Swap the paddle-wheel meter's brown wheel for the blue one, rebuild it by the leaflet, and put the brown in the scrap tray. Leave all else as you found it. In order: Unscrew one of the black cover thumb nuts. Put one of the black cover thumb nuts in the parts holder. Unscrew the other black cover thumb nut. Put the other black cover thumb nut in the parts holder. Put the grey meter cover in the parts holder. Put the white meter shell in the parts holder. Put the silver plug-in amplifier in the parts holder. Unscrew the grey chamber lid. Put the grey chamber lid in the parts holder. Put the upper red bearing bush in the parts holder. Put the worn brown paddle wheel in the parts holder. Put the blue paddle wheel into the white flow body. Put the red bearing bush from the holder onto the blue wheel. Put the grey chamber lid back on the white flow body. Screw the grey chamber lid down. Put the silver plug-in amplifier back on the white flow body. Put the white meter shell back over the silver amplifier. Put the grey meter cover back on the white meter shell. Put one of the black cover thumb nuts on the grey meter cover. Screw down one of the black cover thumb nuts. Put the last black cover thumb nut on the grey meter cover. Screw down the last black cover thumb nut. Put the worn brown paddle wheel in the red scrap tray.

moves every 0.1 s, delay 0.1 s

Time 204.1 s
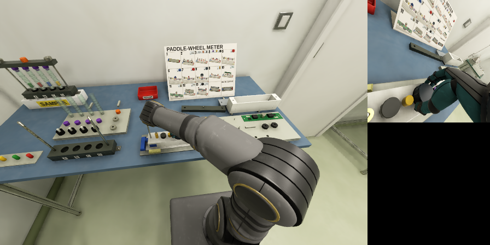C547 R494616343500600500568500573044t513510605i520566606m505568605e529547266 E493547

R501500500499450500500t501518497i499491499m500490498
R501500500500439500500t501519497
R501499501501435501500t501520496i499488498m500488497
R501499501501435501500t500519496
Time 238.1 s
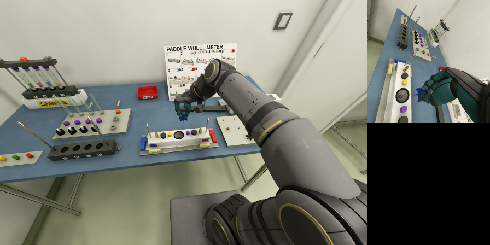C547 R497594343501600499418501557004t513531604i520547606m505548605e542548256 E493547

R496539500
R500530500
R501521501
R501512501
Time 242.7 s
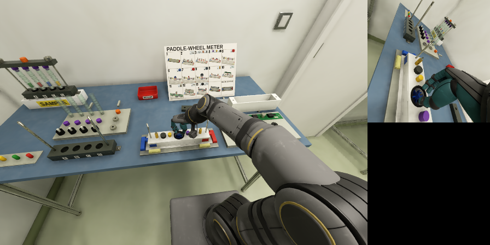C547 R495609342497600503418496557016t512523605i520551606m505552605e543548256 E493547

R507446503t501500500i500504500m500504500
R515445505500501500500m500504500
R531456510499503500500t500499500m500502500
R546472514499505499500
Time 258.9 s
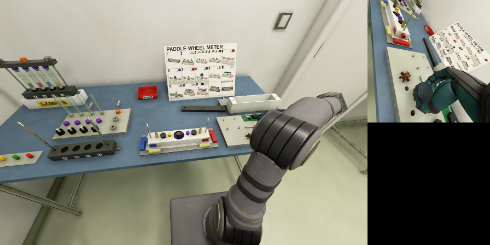C547 R588610349500600500437500578040t513514604i520567605m505566605e544552286 E493547

R455466534500493500500
R451471537500493500500
R449473539500493500500
R448474538500493500500
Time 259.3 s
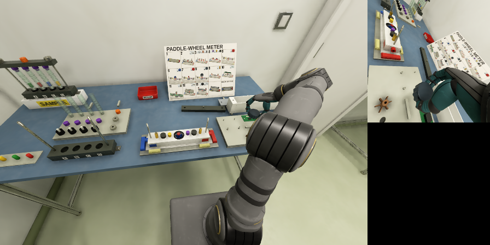C547 R573599361500600500431500572040t513514604i520567605m505566605e541551286 E493547

R447474537500492501500
R444476529500492501500
R441479519500492501500
R437484503500493500500
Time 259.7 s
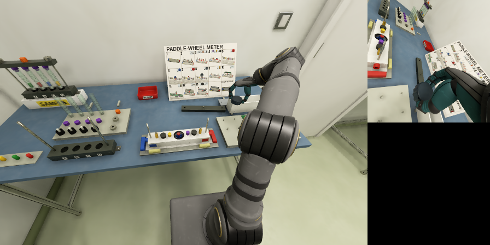C547 R551590372500600499424500565040t513514604i520567605m505566605e538552289 E493547

R437489487501493500500t500519496
R439494475501493500500
R441497468500493501500
R441499465500494501500
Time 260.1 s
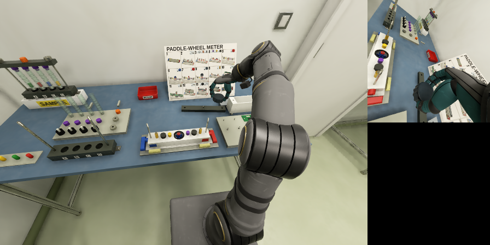C547 R532588366500600500419500559040t512514604i520567605m505567605e536548278 E493547

R441499464500494500500
R441499464500494500500
R442499464499494500500
R443504466499494501500e512501476
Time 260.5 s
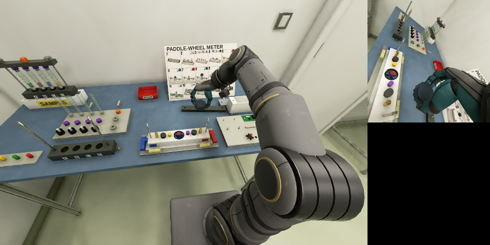C547 R512588354500600500416500554040t512514604i520567605m505567605e539547264 E493547

R446512467500494501500
R456525473500495500500
R471539482
R486546491
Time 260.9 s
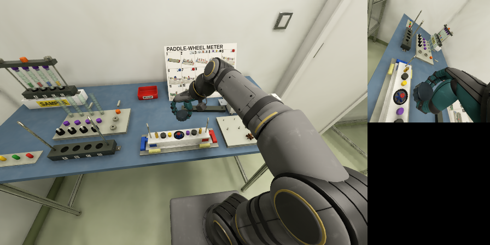C547 R496595344501600500413500549040t512514604i520567605m505567605e542548259 E493547

R495545497
R499537500500499501500
R501527501
R501517501
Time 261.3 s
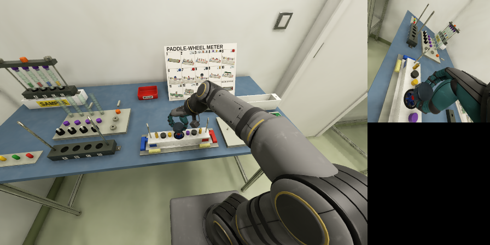C547 R494608343500600500412500548040t512514604i520567605m505567605e542547260 E493547

R501509500
R500504501
hold
hold
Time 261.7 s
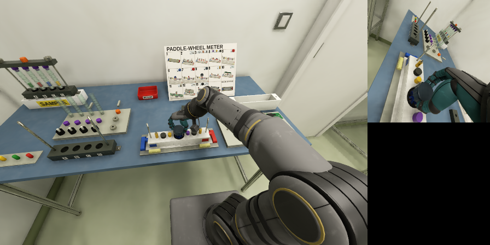C547 R494611343500600500412500548040t512514604i520567605m505567605e541547260 E493547

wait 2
R501502499
R501505498
R501508498
R501509499
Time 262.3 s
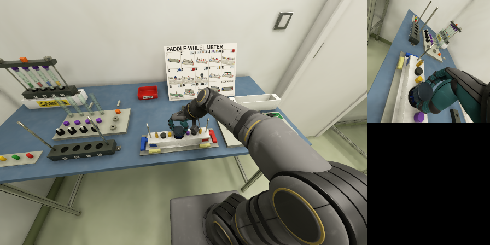C547 R495612342500600500412500548040t512514604i520567605m505567605e542547260 E493547

R500509500
R500507500
R500505500
hold
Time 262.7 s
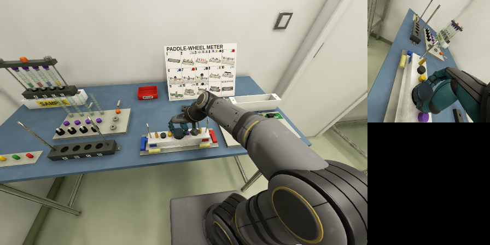C547 R495615342500600500412500548040t511514604i520567605m505567605e541547260 E493547

Rt503519496i499489498m501490497
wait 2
R500500500t501510499i499494500m500495499
Rt499500500i500500501m499500500
Rt500499500i500501500m499501500
Rt500499500i500502500m500502500
Rt500499500i500502500m500502500
Rt500498500i500503500m500503500
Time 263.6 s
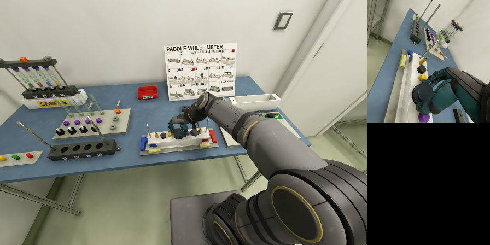C547 R494615342500600500412500548047t511511604i520570606m505570605e541547260 E493547

R501500501t500497500i500503500m500503500
Ri500501500m500502500
Rt501497500m501500500
R500500502
Rt502505500i500496499m500495500
R500500503m500495500
R500500503500502500500i500496500m500495500
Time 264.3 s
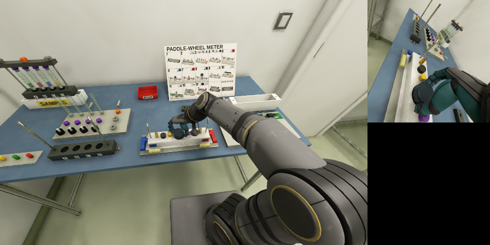C547 R494616343500600500412500548046t512510604i520569605m505569605e541547261 E493547

R500500502500504500500t501500500m500498500
R500500502500513500500t500507499i500497500m500498499
R500500501500526500500t500515498i499494499m500495499
R500500501500541500500t501521496i499491498m500492498
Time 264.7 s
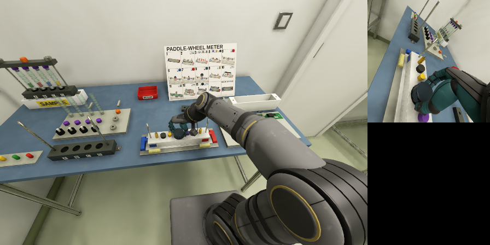C547 R494616343500600500416500555042t512511604i520566605m505566605e541548259 E493547

R500499500500551500500i499492499
R500499501500558500500t503521496i499490499m500492498
R499499501500561500500
R499500501501563500500
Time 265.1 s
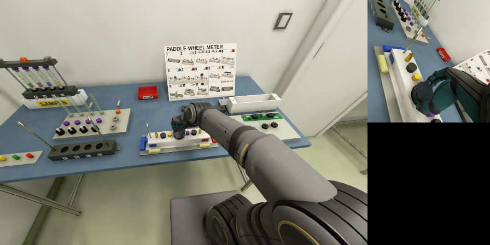C547 R495616343500600499470501595040t511512604i520565605m506565605e536549250 E493547

R499500501501565500500
R500500502501567500500
R500500502501563500500
R500499502501555499500t504516498i499493499m500494499
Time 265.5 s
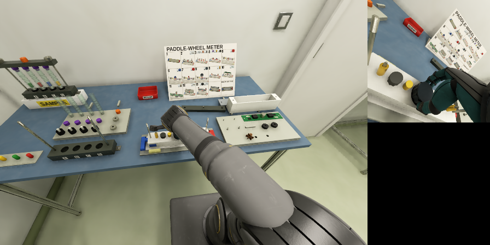C547 R495616343500600499535501594040t510512604i520565605m506564604e527548255 E493547

R500499502501539500500t502505500i500498500m500498500
R500499503500524500500t501500500i500501500m500501500
R500499502500510500500t501499500i500502500m500501500
R500500502500499500500t502499500i500503500m500502500
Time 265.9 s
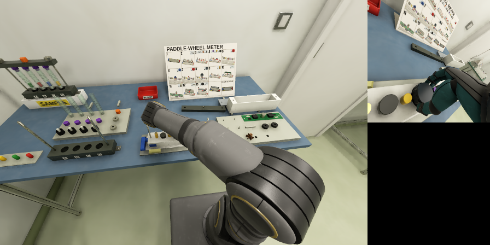C547 R494616343500600500572500569043t508510604i520566605m505566605e528547267 E493547

R500501501499482500500t502499500i500503500m500503500
R501501501499466500500t502498500i500504500m500504500
R501500500500450500500t501498500m500503500
R501498500500440500500
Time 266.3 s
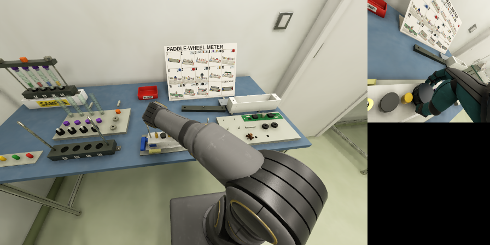C547 R494616343500600499554501584048t510508604i520569605m505569605e526548256 E493547

R501498501501435501500t501499500
R501498501501435501500t502500500
R502499502501437501500m500501500
R501500501500439500500
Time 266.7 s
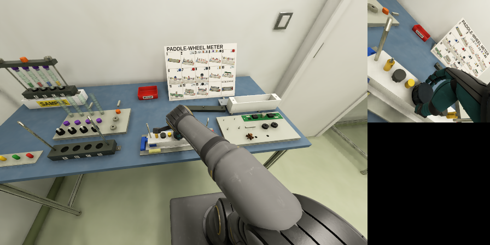C547 R494616343500600500483500598050t511507604i520571605m505570605e535549249 E493547

R501501502500441500500t501501500
R501501501500445500500
R501500501500455501500t501506500i500495500m500495500
R500500501500469500500
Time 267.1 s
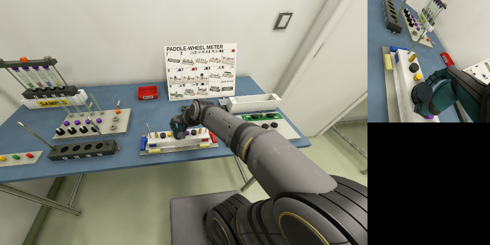C547 R494616343500600500421500561049t513509604i520570605m505570605e542548258 E493547

R500500501500484500500t500505500i500495500
R500500501500495500500t500501500i500499500m500500501
R501500500500510500500t500508500i500497500m500498500
R501500500500526500500t500516498i499493499m500494499
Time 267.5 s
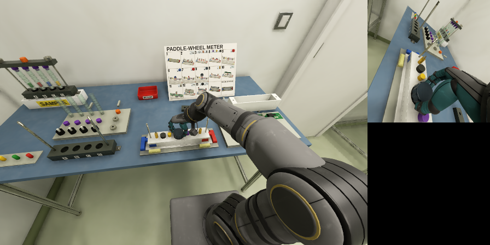C547 R494616343500600500414500552043t513511604i520567605m505567605e541547261 E493547

R501500500500541500500t501520497i499491499m500492498
R500500501500551500500i499491499
R500500501500557500500t503520496i499489498m500490498
R499500501500561500500
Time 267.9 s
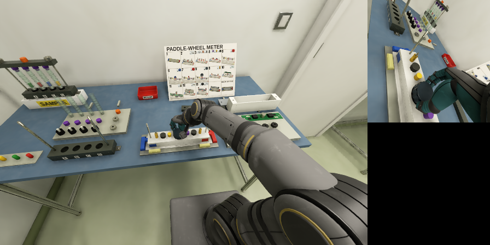C547 R495616343500600499446501584040t512513604i520566605m506565605e539548252 E493547

R499500501501563500500
R499500501501566499500
R500500502501567499500
R500500502501563499500
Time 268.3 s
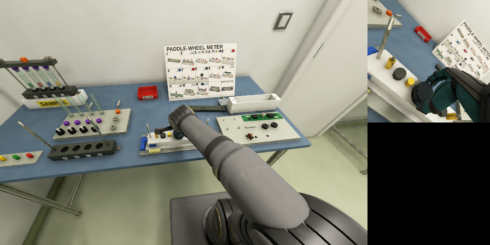C547 R494616343500600499517501599040t511513604i520565605m506565605e528549252 E493547

R500499502501554500500
R500499502501539500500t506521496m499492498
R500499503501524500500
R500499503500512500500
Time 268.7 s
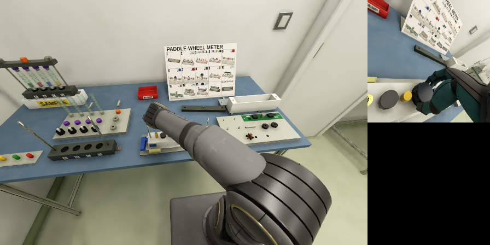C547 R494616343500600500569500572040t510512604i520565605m505564605e528547266 E493547

hold
hold
Rt508521496i499491499
hold
